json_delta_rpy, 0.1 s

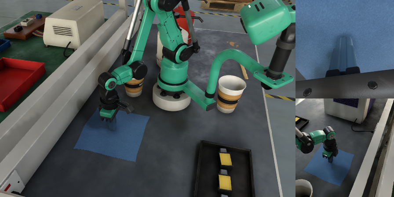R 260 44 20, 0 0 -100, 72 69 0, 0. Camera 442 575 587, -39 -67 -63, -86 50 1

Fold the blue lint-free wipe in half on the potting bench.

{"arm": {"grip": 0.03}}
